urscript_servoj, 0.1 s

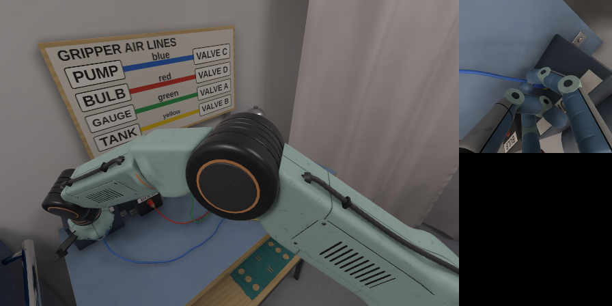R joints -20 42 67 -25 42 47, 674 185 53, 43 -9 -90, 88 -19 44, 20, tips 0 28 100, 9 -10 142, -9 -10 142. Torso joints 200. Base. Camera 142 268 564, 51 -66 -55, -80 -60 -3
servoj([-0.3430, 0.7283, 1.1635, -0.4422, 0.7243, 0.8228])
rq_move(219)
set_thumb([0.000, 0.028, 0.100])
set_index([0.009, -0.010, 0.142])
set_middle([-0.009, -0.010, 0.142])
set_torso([0.200])
set_base([0.000, 0.000, 0.0000])

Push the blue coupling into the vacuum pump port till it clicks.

servoj([-0.3341, 0.7539, 1.1131, -0.4302, 0.7370, 0.8000])
rq_move(243)
set_index([-0.005, -0.001, 0.139])
set_middle([0.005, -0.002, 0.139])
set_base([0.000, 0.000, -0.0005])
